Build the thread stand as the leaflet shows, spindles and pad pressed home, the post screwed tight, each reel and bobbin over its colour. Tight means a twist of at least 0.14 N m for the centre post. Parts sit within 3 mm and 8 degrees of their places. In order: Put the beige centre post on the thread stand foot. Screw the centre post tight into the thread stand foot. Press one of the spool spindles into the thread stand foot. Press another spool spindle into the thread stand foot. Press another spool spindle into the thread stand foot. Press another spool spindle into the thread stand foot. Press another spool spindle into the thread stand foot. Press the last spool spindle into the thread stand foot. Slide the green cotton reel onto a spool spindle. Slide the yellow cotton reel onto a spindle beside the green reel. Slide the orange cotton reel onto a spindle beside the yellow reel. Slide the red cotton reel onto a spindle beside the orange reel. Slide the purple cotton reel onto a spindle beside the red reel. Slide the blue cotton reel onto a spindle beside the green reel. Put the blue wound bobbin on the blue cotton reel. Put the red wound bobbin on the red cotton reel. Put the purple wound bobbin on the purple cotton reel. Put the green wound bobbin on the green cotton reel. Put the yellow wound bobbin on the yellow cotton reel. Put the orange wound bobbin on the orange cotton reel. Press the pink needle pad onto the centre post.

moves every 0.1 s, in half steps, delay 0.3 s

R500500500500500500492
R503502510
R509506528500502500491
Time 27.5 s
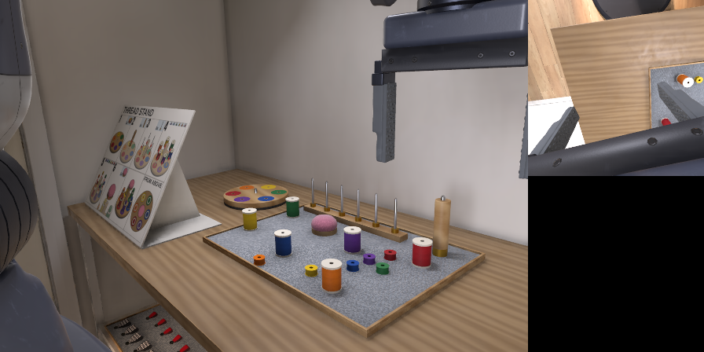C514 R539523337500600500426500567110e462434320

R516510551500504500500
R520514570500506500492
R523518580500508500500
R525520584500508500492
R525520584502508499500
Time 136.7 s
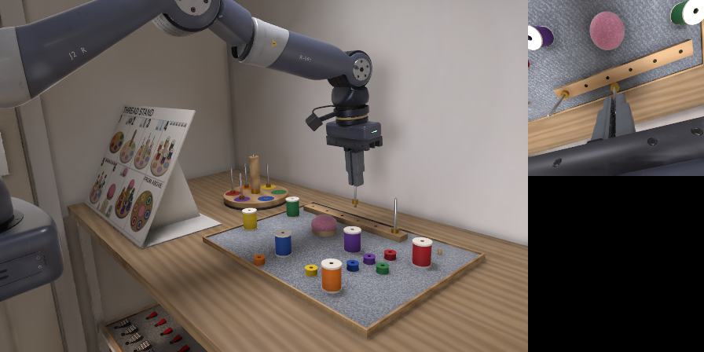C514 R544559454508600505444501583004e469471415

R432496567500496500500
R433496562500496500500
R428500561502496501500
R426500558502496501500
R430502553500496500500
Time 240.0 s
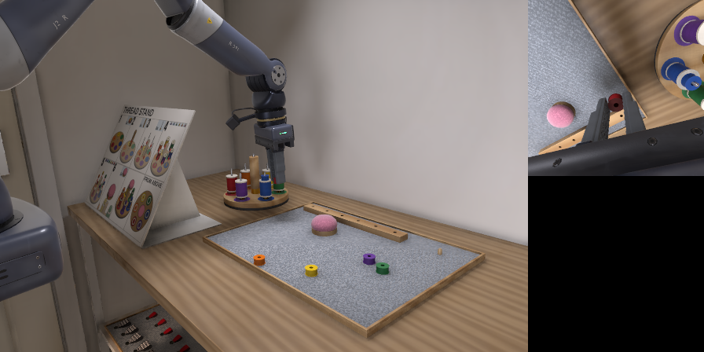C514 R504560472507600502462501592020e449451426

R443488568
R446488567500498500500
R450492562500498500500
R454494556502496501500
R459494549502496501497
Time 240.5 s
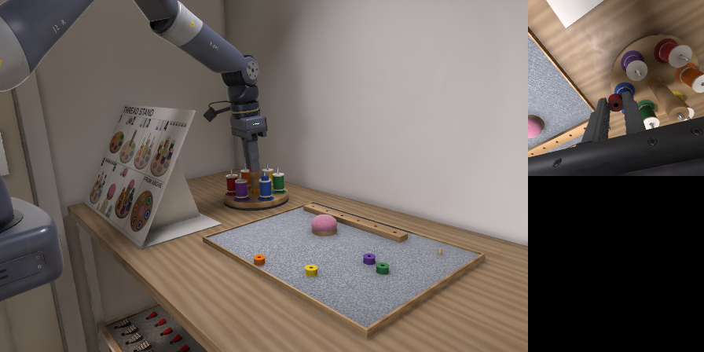C514 R489557491507600503459500591020e440453435

R464498543500498500497
R470504535500500500497
R480508525
R491514509
R499512502502498501497
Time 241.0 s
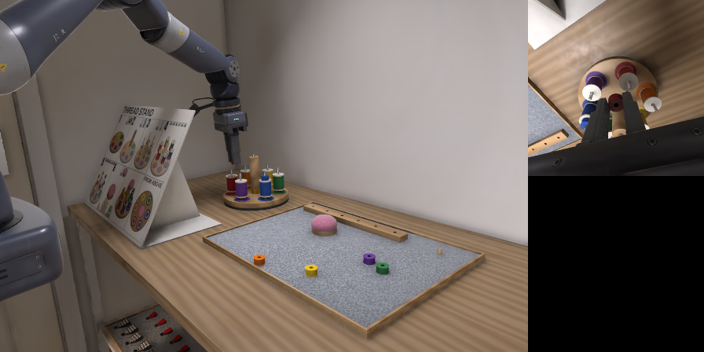C514 R477556507507600503457500590020e434457442

R500506497502498501497
R501502496500500500497
hold
R501498498
hold
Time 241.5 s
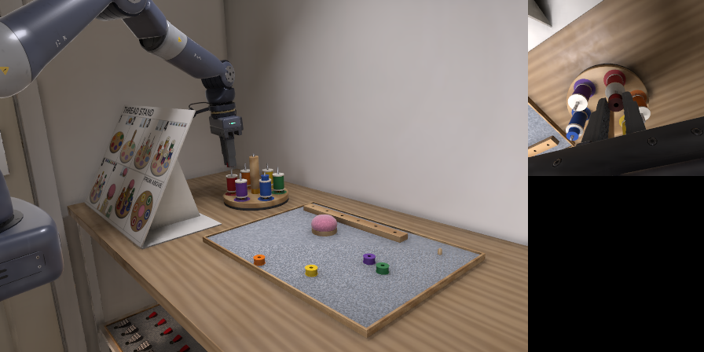C514 R473559512506600503456500590020e433460445

hold
R501502498
R501504498
R501504498501500498497
R501504498501500498497
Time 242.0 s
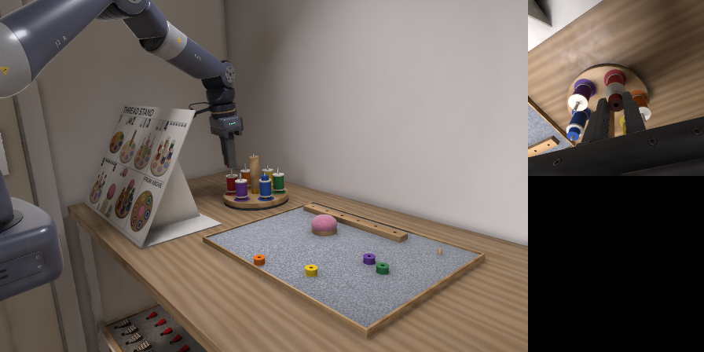C514 R473559512506600503456500590020e433460445

R498508499500500500497
R498512499500500500497
R501512498
R501512498
R501514498
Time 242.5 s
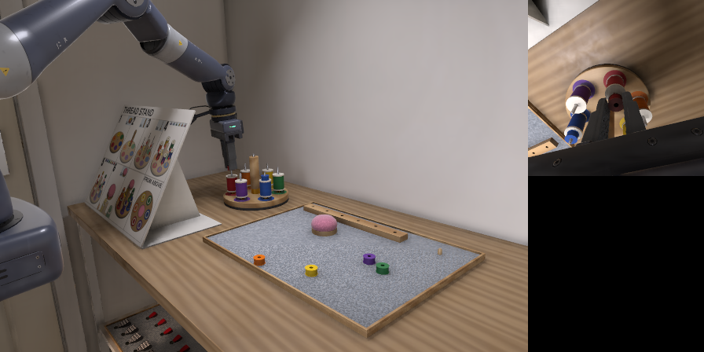C514 R474561512507600503456501590020e433462445

R500510497
R500504497
hold
hold
hold
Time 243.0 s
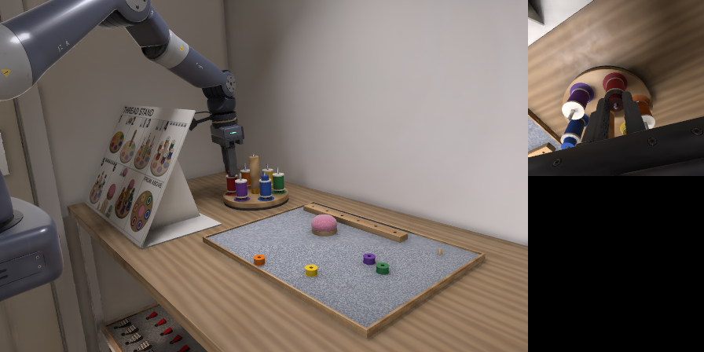C514 R474564512507600503456500590020e434464446

hold
R502498497500500500497
R502498497500500500497
R502498497500500500497
hold
hold
hold
hold
R500498497500500500514
R500498497500500500512
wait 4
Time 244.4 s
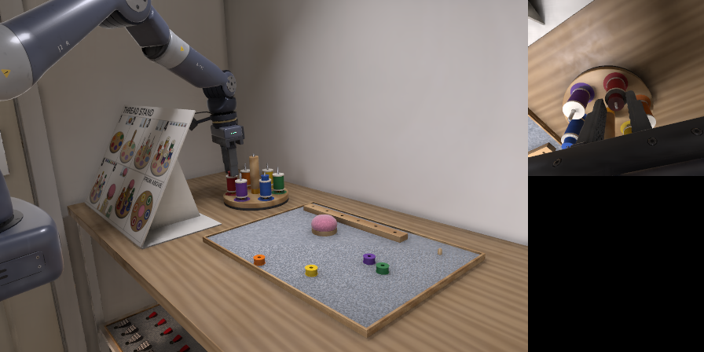C514 R474565512506600503456500590034e434464446

hold
hold
hold
R501488498
R502476497
R507468490500498500500
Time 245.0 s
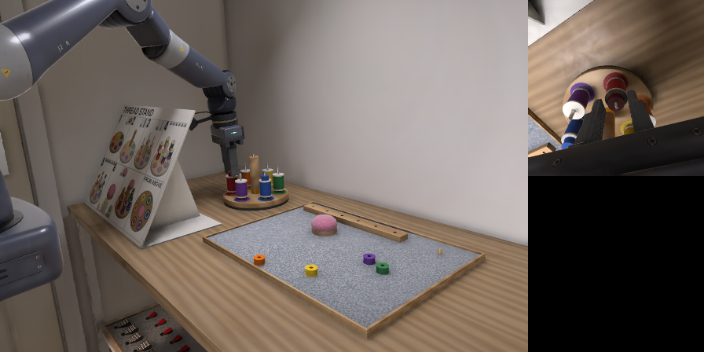C514 R474565512507600503456501590032e434464446

R514468481500496500500
R531476464500492500500
R545490449499488502500
R553498437499484502500
R557502432499482502500
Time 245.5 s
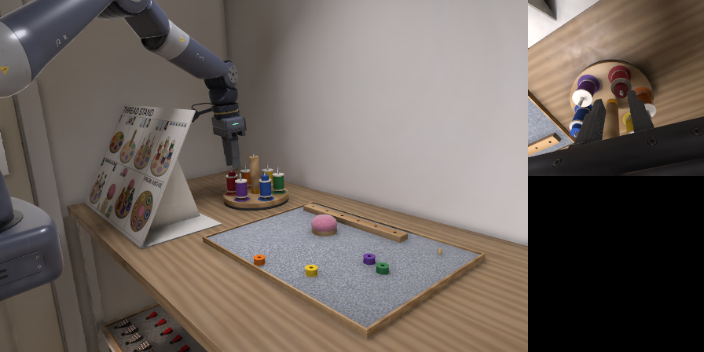C514 R476558509507600503454501589032e434460444

R557504428499482502500
R557506425499484502500
R555508424500484500500
R552508424500482500504
R550508425497482500500
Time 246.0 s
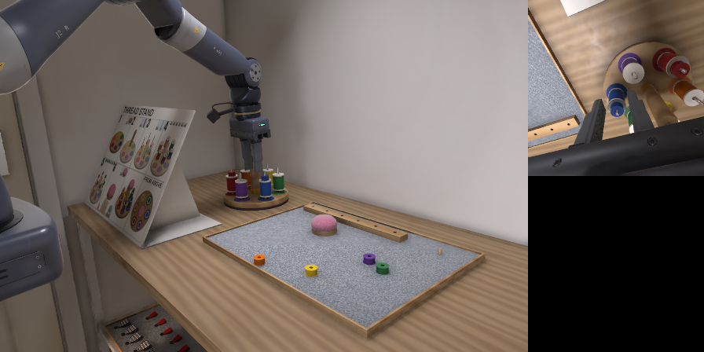C514 R491559492505600503441501581032e442455436

R550508425497484500500
R550508425499484502497
R550508425500484500500
R550510425498484499500
R548510424497484500500
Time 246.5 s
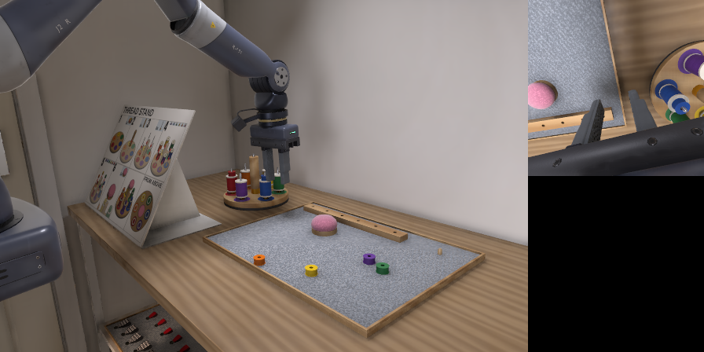C514 R505561472503600502429501570036e450453426

R545510424499484502500
R545508424500484500500
R544510423498482499500
R542512422497484500500
R542512422499484502500
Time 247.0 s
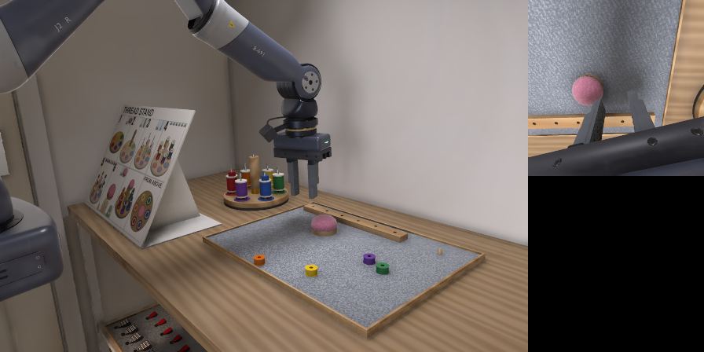C514 R518564451502600502419500559033e459454416

R542514422499484502500
R540516421497484500500
R536516423498484499500
R535516424500484500500
R533516427500486500500
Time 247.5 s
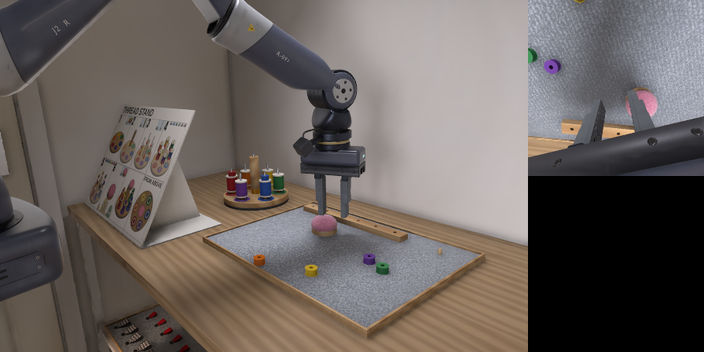C514 R529568432501600501411500546033e466457405

R529518437497488500500
R523520448497490500500
R515526466
R505530484
R499528494
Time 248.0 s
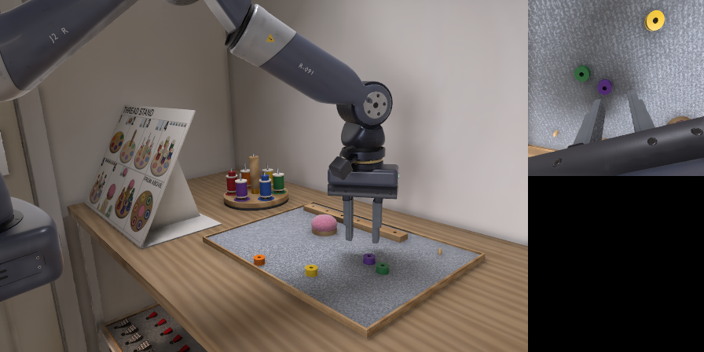C514 R539573412500600500406500533033e473463395

R498520499
R497510500
hold
hold
hold
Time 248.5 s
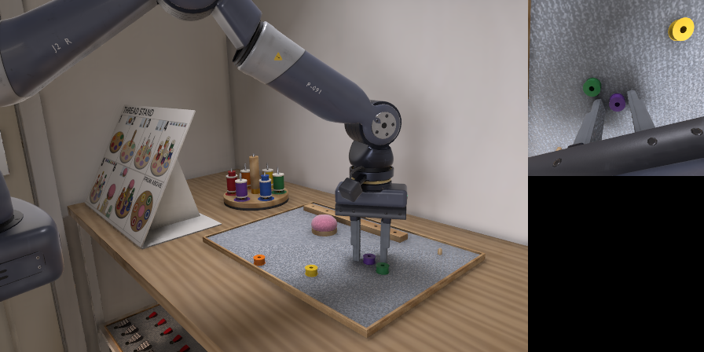C514 R540580408500600500405500532033e476468393

hold
hold
R497498500
hold
R497498500500498500500
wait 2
R498498499501500498497
R498498499501500498497
R498498499500500500497
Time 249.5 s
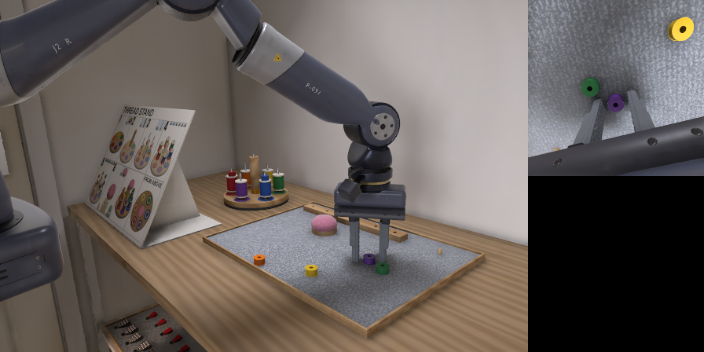C514 R540580409500600500405500531033e476469394

hold
R498500499500500500497
hold
R498498499500500500497
hold
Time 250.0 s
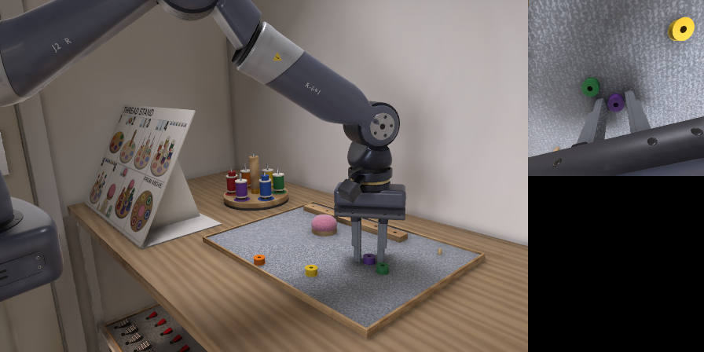C514 R540580408500600500405500531027e476468394

R497498500500500500497
hold
R498498499500500500497
R498498499500500500497
R498498499500500500497
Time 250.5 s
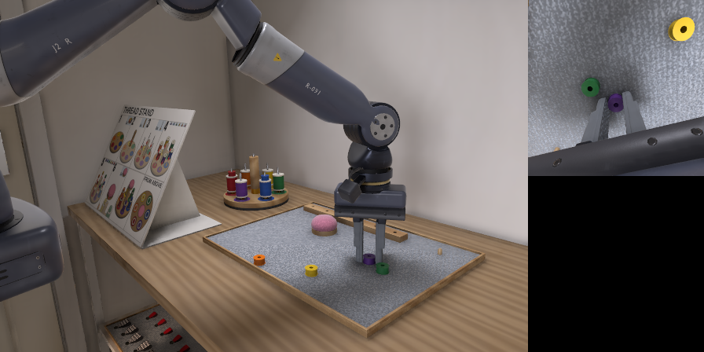C514 R540580408500600500405500531021e476468394

R498498499500500500497
R498498499500500500497
R498498499500500500497
R500492500500500500497
R499484502501500498497
R491474509501502498497
R483470520500502500497
R474470536500502500497
R463474547500504500497
